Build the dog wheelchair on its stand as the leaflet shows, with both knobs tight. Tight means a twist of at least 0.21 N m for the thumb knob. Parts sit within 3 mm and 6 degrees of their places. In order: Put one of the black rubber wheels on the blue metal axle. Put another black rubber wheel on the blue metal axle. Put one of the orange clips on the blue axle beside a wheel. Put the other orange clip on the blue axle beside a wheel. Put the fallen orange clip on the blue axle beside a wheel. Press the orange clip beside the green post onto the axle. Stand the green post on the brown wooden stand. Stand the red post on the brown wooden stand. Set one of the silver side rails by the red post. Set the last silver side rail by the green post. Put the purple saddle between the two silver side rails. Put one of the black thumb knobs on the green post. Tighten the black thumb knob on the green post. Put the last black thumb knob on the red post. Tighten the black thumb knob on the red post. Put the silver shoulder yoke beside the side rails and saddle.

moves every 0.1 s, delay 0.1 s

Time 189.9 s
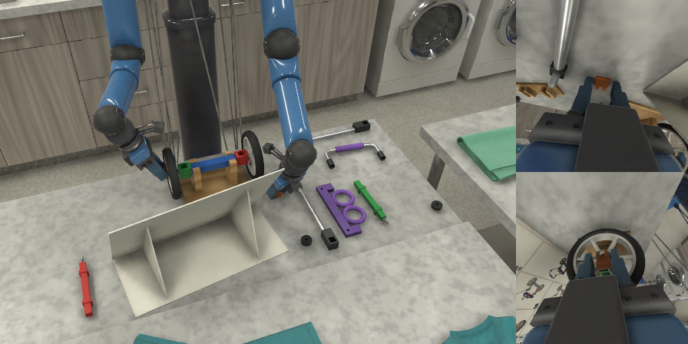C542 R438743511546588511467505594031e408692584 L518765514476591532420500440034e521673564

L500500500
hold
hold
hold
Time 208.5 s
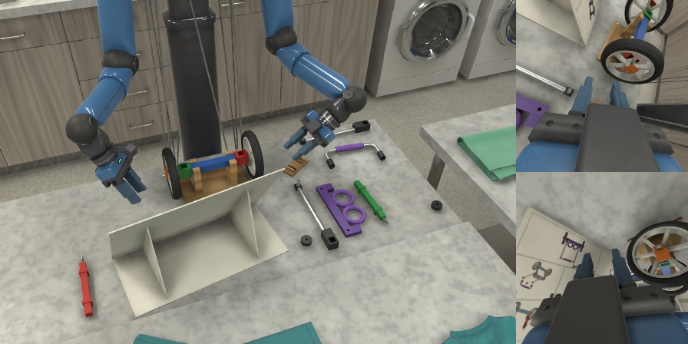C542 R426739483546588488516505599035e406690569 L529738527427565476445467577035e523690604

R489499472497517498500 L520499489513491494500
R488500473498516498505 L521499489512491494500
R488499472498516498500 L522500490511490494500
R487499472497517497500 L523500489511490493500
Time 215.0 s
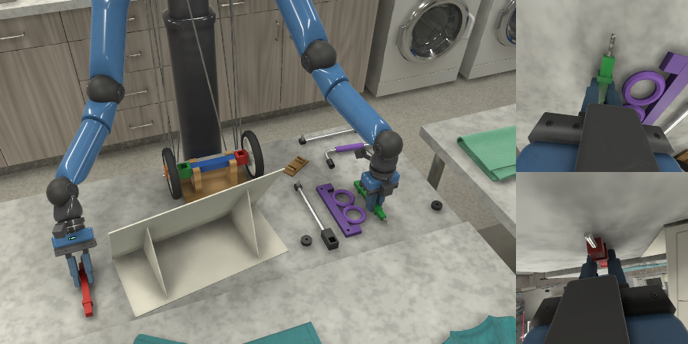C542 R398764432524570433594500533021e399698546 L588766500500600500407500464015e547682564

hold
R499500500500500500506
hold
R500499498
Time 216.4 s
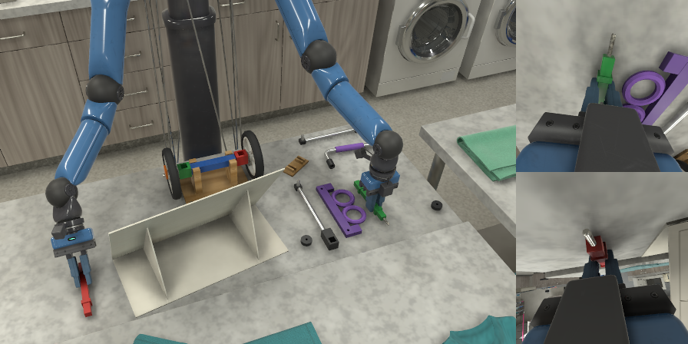C542 R398764432524570433594499533015e399697546 L588766500500600500407500464015e547682564

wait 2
L500498501
L500496500
L499492500
L499487500
L498481501
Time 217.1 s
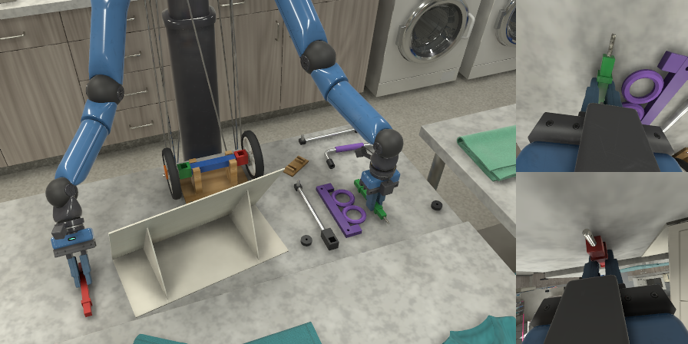C542 R398764432524570433594500533015e399698546 L588764500500600500407500464015e547683565

L498474500500500499500
L495471498500500498500
L491469496501500497500
L486470494501500494500
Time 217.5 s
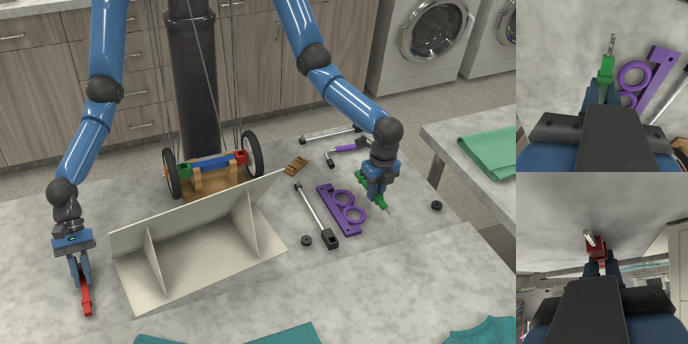C542 R398764432524570433594500533015e399697546 L586754499502600499407501464015e544687568

L481470492500499492500
L475472491500500491500
L470473489500500490500
L468474489499500489500
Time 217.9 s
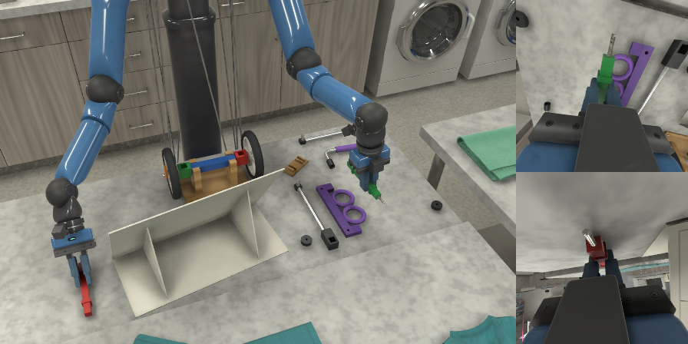C542 R398764432524570433594499534015e399697546 L578741496513599500408512463015e536690568

L468475489499500488500
L468476490497500488500
L467476492496500488500
L466476493495500489500
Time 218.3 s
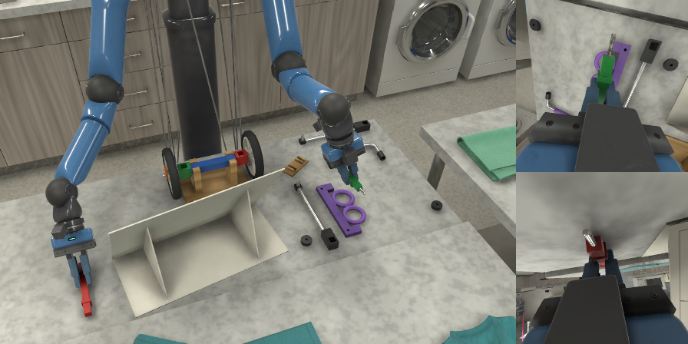C542 R398764432524570433594499534015e399697546 L564729491531595497411527463015e526693568

L466477494494501489500
L465477496492501489500
L464478497491501489500
L463479498491502489500
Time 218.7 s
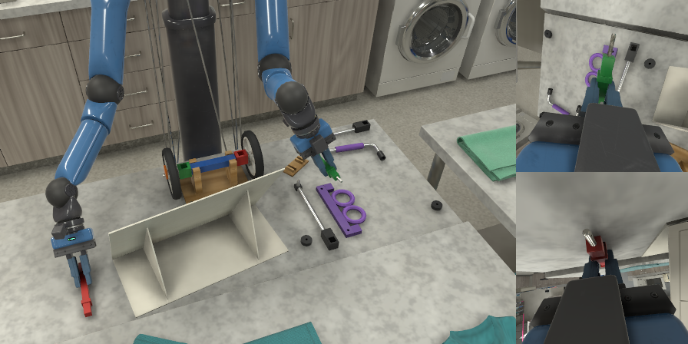C542 R398764432524570433594499534015e399697546 L548719489547588487417538460015e515696571

L463480498490503490500
L463481499488503491500
L462482502487503492500
L462484503486503492500
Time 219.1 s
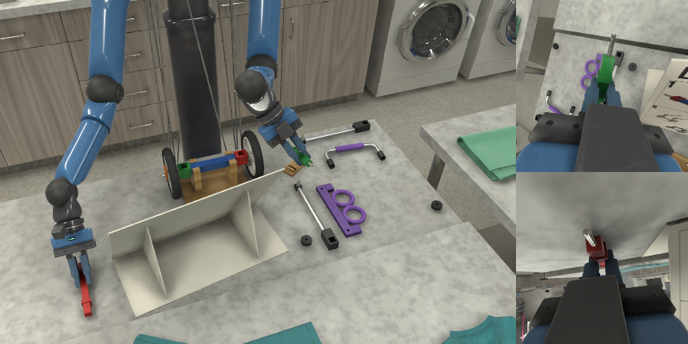C542 R398764432524570433594499534015e399697546 L532710488559576472422544456015e506699577

L462486504486504493500
L461487506486505494500
L461488508485505495500
L463490509485505496500
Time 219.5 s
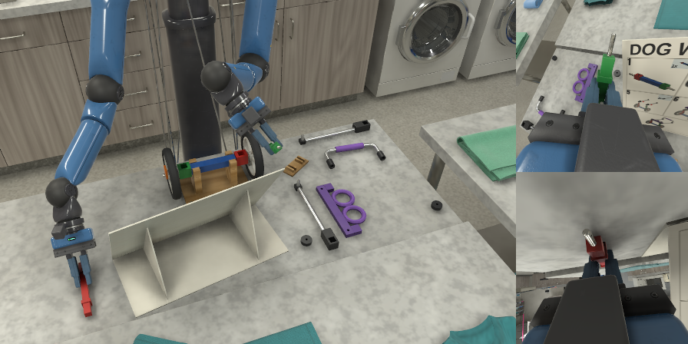C542 R398764432524570433594499534015e399697546 L514703490564561453423542451015e500703586

L465492510485506497500
L466494511485506498500
L467495513484506499500
L468496515485507499500
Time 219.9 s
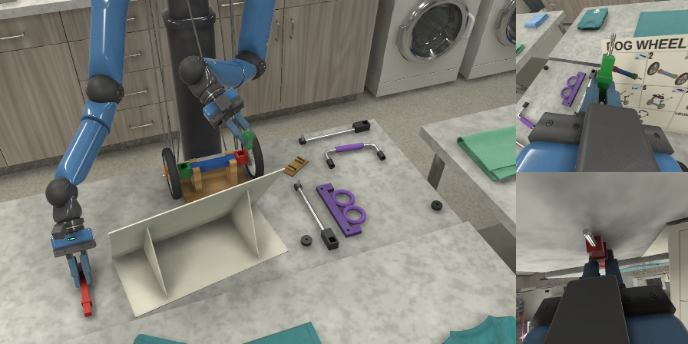C542 R398764432524570433594499534015e399697546 L498700495561545435421534449015e498706596

L469496517485507500500
L471497518485507501500
L480499514490505501500
hold
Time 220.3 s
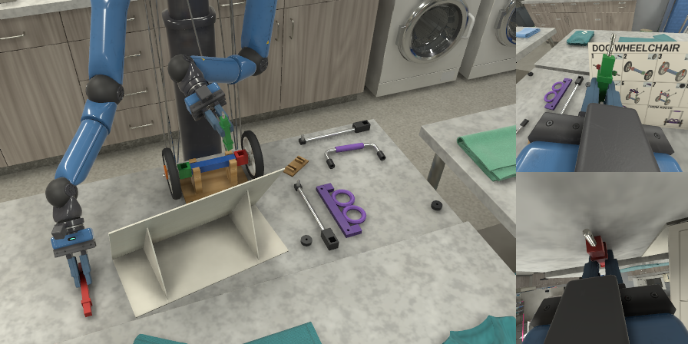C542 R398764432524570433594499534015e399697546 L484698502554528420416522451015e501708607

R500499500
hold
hold
R500497501
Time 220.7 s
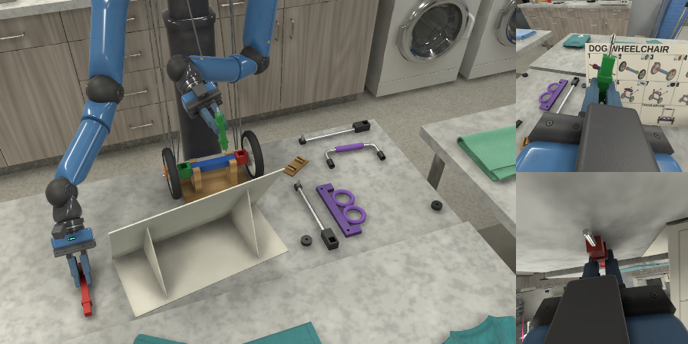C542 R398764432524571433594499534015e399698546 L482698503552525419415520452015e502709608

R499494501
R499488501
R500483502
R499478504
